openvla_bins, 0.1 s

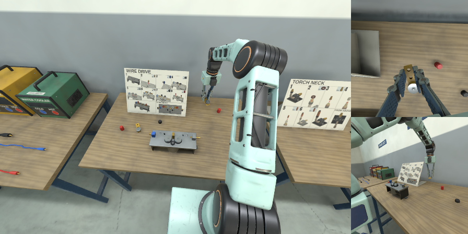R 201 -130 850, -1 64 77, 98 -15 14, 22. Base. Camera 692, 0 -65 -76

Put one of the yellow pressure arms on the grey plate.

113 135 115 127 117 117 1 128 128 128
